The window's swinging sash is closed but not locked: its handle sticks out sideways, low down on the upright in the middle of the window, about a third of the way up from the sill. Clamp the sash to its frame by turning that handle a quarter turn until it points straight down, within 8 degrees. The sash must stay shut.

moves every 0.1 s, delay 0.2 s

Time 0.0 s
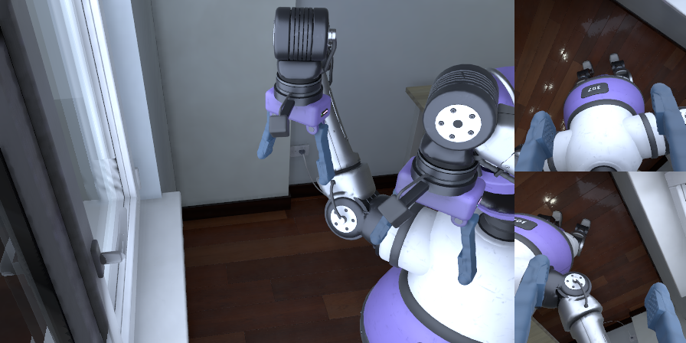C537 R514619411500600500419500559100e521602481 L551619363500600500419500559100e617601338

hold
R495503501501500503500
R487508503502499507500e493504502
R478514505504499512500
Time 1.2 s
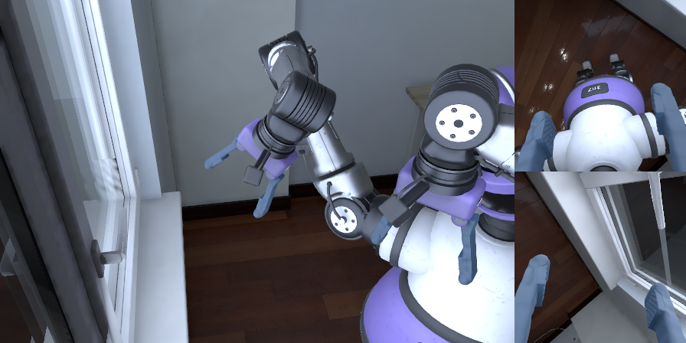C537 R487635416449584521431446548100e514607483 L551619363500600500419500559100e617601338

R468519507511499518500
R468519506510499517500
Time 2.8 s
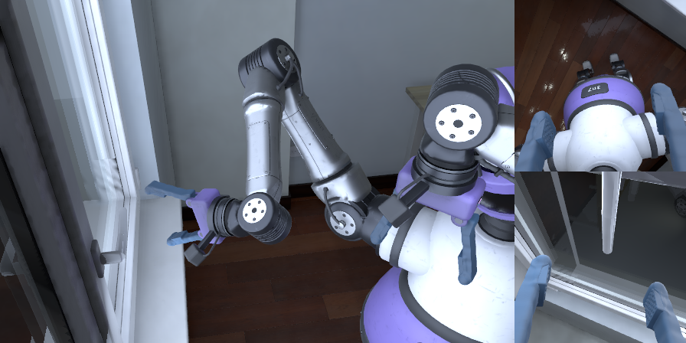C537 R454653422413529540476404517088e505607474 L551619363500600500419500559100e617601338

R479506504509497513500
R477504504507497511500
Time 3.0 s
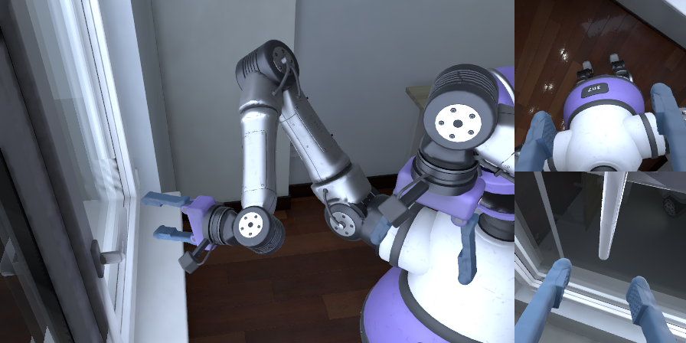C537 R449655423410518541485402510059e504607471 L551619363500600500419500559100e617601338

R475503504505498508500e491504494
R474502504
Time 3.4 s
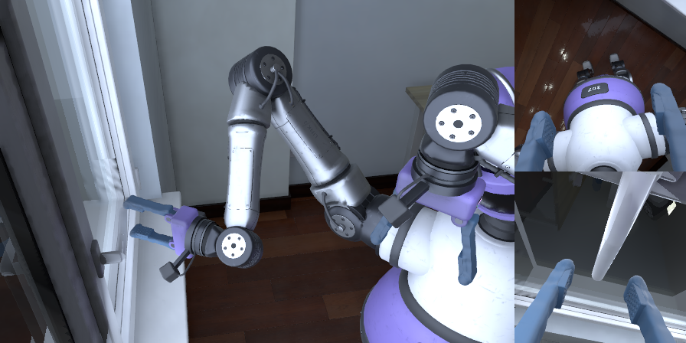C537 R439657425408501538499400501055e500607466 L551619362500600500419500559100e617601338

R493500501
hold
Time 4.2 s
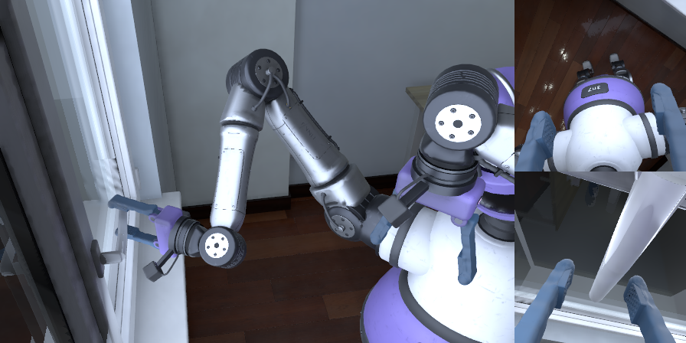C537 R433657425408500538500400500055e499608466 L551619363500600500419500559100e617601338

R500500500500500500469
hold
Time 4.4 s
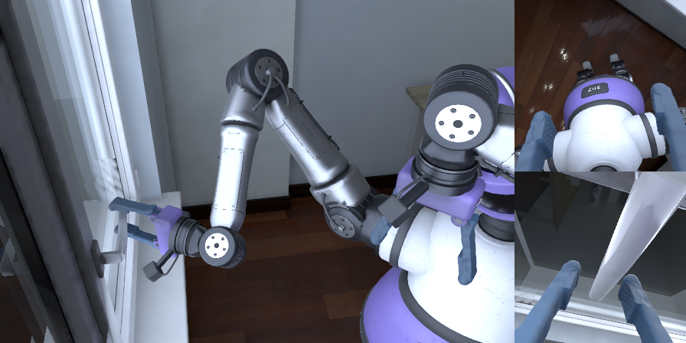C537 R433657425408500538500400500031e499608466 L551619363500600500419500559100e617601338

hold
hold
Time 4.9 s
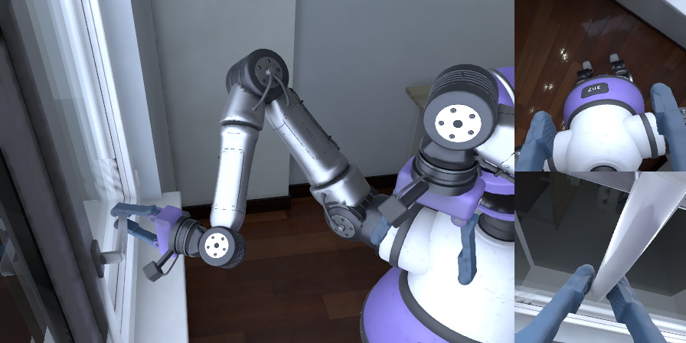C537 R433657425408500538500400500015e499608466 L551619363500600500419500559100e617601338

R493515497486499497500
R492524496480499495500
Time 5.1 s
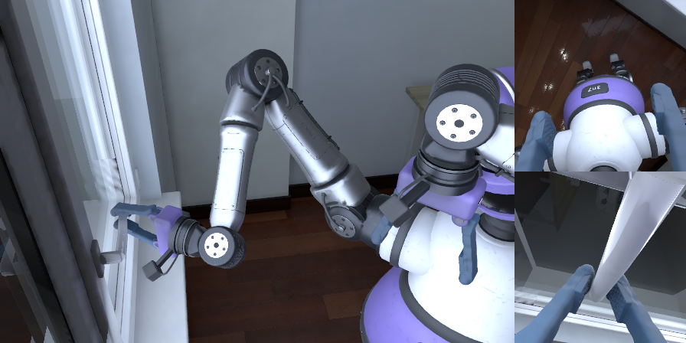C537 R433657425408501539501400504015e498609466 L552619363500600500419500559100e617601338

R491534493475499493500
R491537489471498493500e481531521
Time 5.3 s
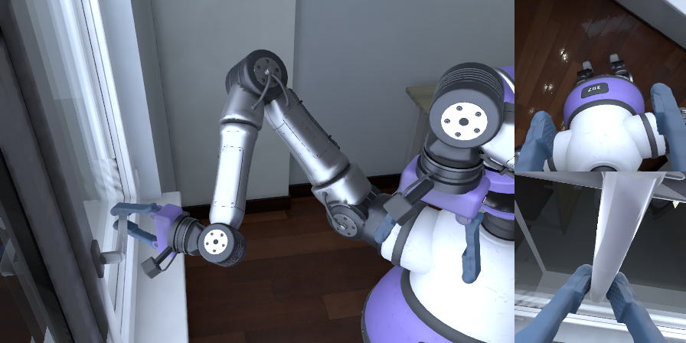C537 R433658425408506538500401515016e497610468 L553619363499600500419500559100e617601338

R493537485469498493500
R496536483467499493500
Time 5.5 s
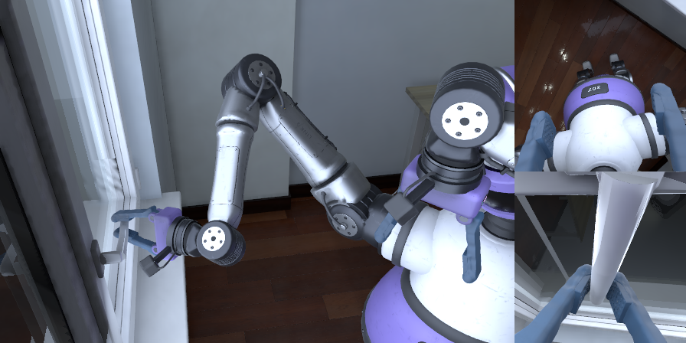C537 R432663424408516536497406534014e494614472 L552619363499600500419500559100e617601338

R499533479467499493500
R501532475467498493500
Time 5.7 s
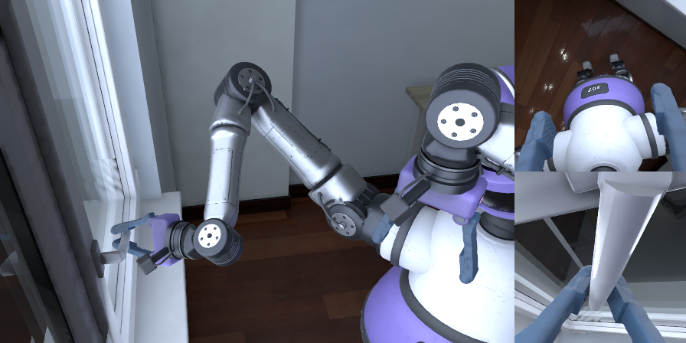C537 R432669422409527531494416554010e491621476 L552619363500600500419500559100e617601338

R503529471467498494500
R504525469468498494500e486538510
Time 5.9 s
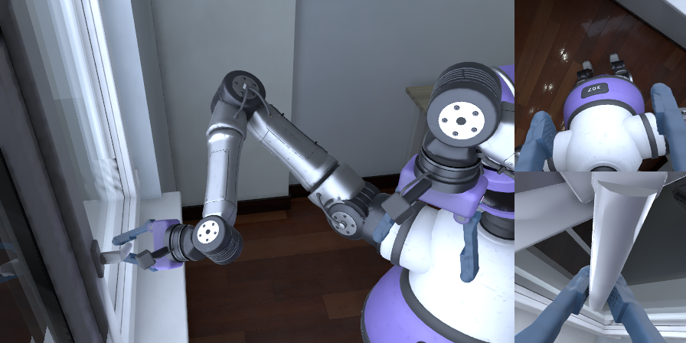C537 R432674418410537523491432573009e488628480 L552619363500600500419500559100e617601338

R505520468470498494500
R506516468472498494500
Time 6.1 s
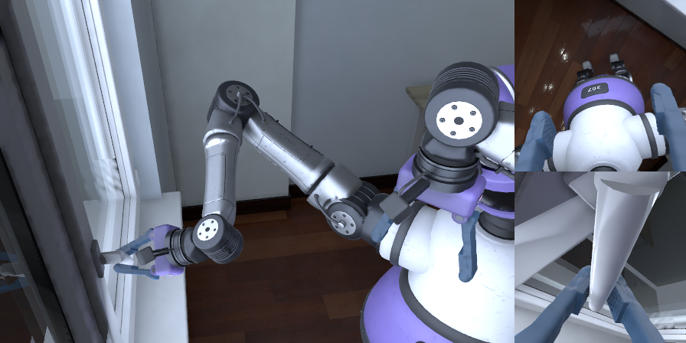C537 R433678414411544513488451587009e485635483 L551619364500600500419500559100e617601338

R506511469474499495500
R506508471477499496500
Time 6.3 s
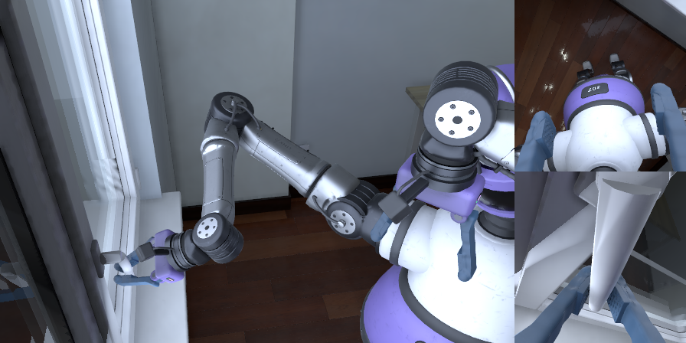C537 R434681409413549503487471595009e483643486 L551619364500600500419500559100e618601338

R506505474481498497500
R506503479486498497500
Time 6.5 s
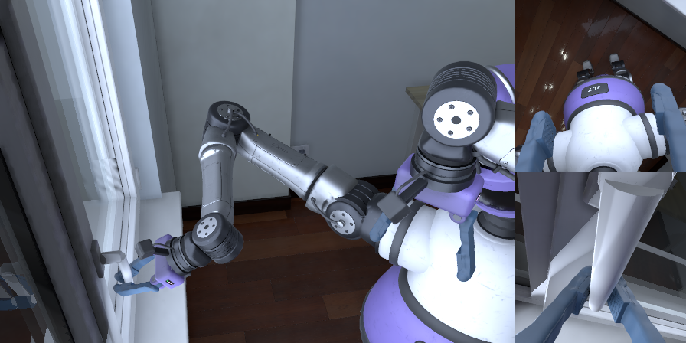C537 R434683404414551494486489598009e481648486 L551619364500600500419500559100e618601338

R505502483490498498500
R504501485493498498500
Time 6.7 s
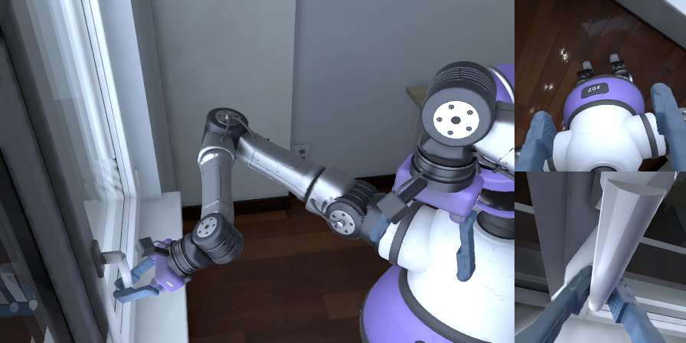C537 R435683401415551487486501599009e480653487 L551619364500600500419500559100e618601338

R504501487495499499500
R504501488496499499500
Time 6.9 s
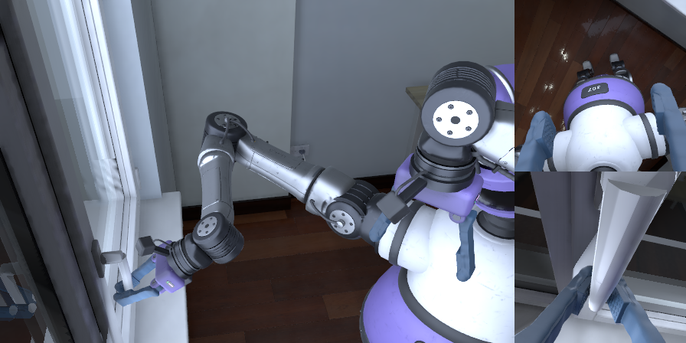C537 R435683399416552484486507599009e480655487 L551619364500600500419500559100e618601338

R504500488496498499500
R504500488496498499500
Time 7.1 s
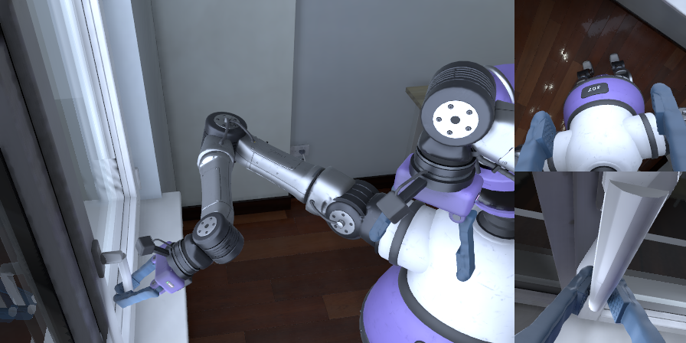C537 R435683399416552484486509599009e480655487 L551619364500600500419500559100e618601338

hold
R504500487
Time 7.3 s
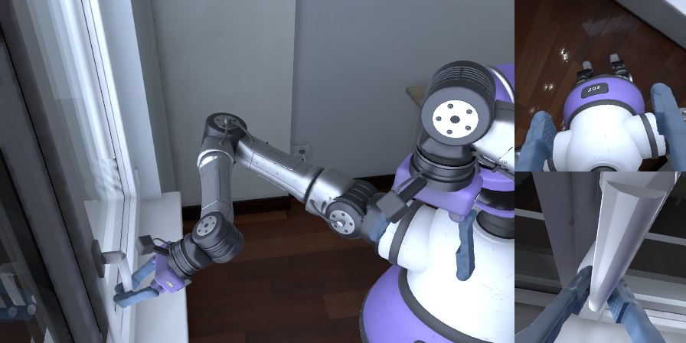C537 R435683399416552483486510598009e480656487 L551619364500600500419500559100e617601338

hold
hold
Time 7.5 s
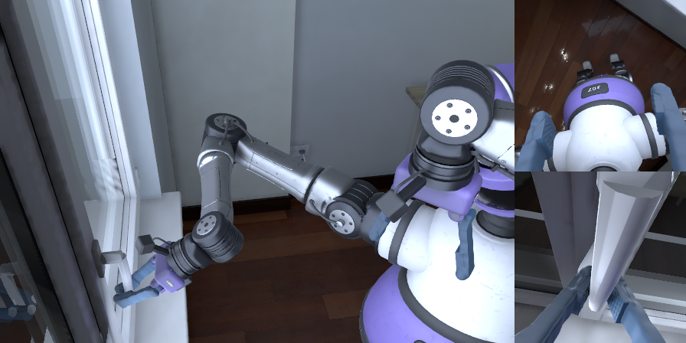C537 R435683399416552482486511598009e480656487 L551619364500600499419500559100e617601338

R500501494498499500540
R497501499499500500540e500521505
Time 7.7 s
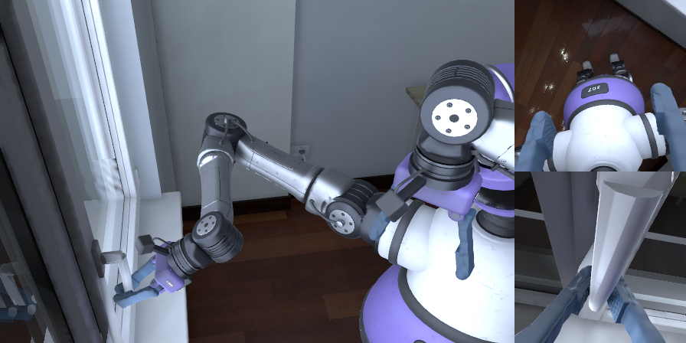C537 R435683399416552482486511598009e480656487 L551619364500600499419500559100e617601338

R498501500500501500540
R502501500500500500540e502492502
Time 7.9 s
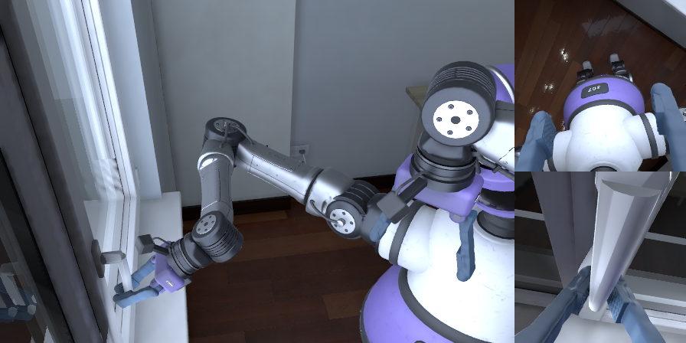C537 R435683399416552482486511598009e479659488 L551619363500600500419500559100e617601338

R512500504500500499534e505482503
R524497506500500497500e508476505
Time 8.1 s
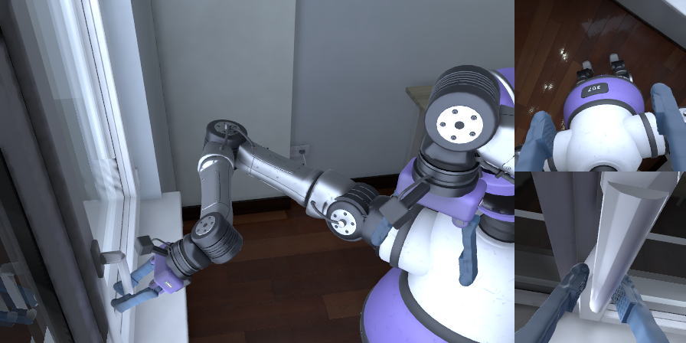C537 R435684398416552483486510598038e480661488 L551619362500600500419500559100e617602338

R536494506500500495500
R542491505501500493500
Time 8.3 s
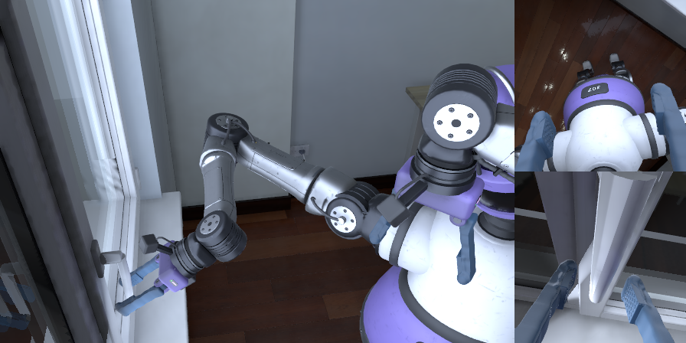C537 R439683400417553482486511598055e481657489 L551619363500600500419500559100e618601338

R537493505501500492500
R527496505501500493500
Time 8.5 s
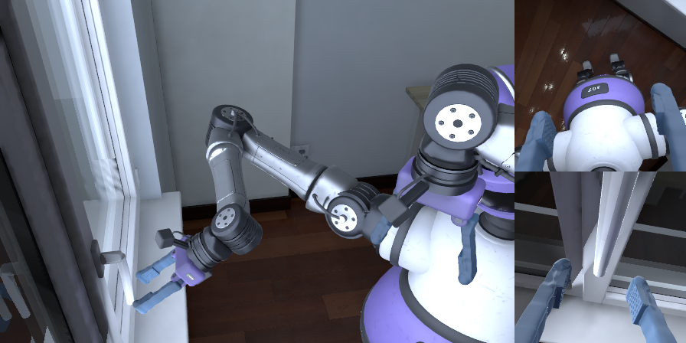C537 R447682401419556482486511598059e482652490 L551619362500600500419500559100e618601338

R514498503
hold
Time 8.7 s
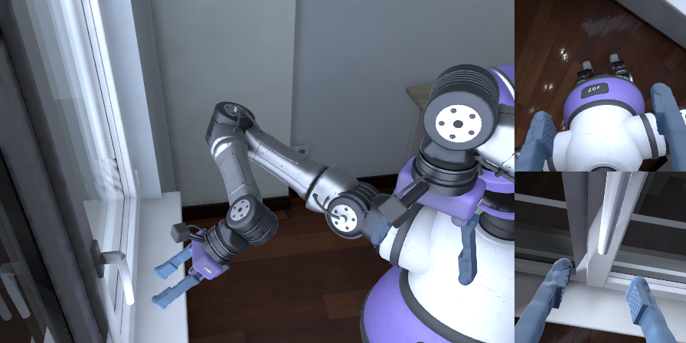C537 R455680402423561483487511598059e483650490 L551619362500600500419500559100e618601338

hold
hold
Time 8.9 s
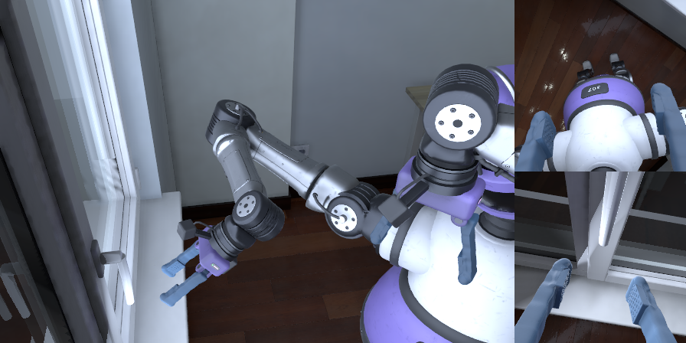C537 R457680402424562483487511599059e484649490 L551619363500600500419500559100e618601338

hold
hold
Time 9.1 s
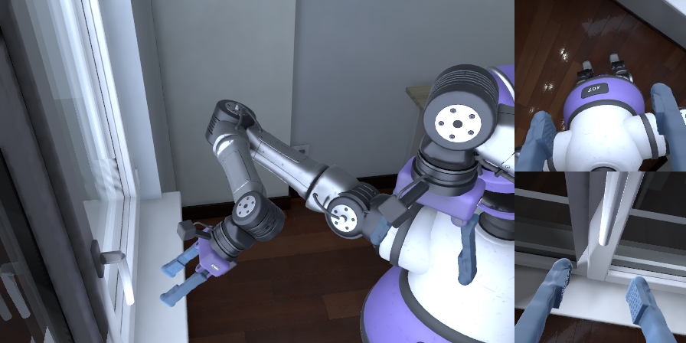C537 R457680402424562483487511599059e484649490 L551619362500600500419500559100e618601338

hold
R500500500
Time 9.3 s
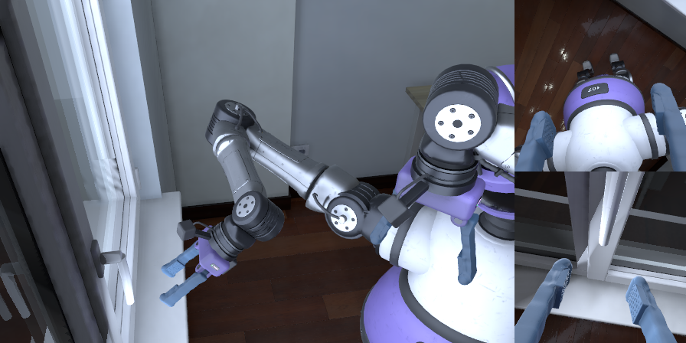C537 R457680402424562483487511599059e484649490 L551619363500600500419500559100e618601338

hold
hold
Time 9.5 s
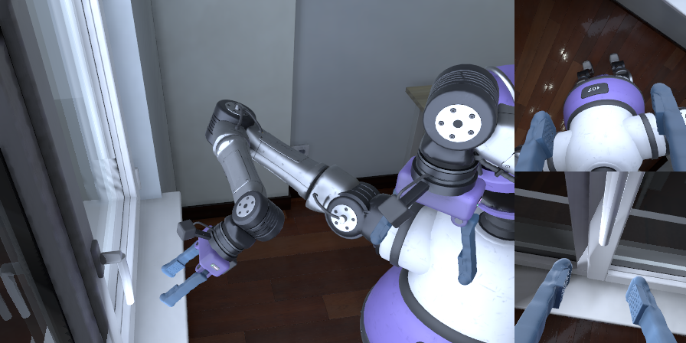C537 R457680402424562483487511599059e484649490 L551619363500600500419500559100e618601338

hold
hold
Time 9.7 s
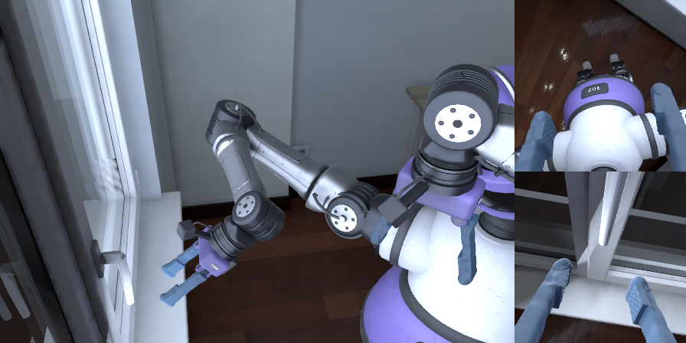C537 R457680402424562483487511599059e484649490 L551619363500600500419500559100e618601338

done
